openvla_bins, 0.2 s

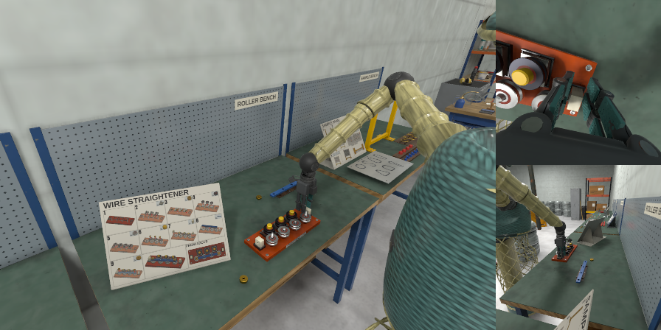R 261 195 1253, -1 89 46, 74 -30 60, 27. Base. Camera 808, 2 -89 -46

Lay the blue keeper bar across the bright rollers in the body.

128 123 126 128 128 128 61 128 128 128
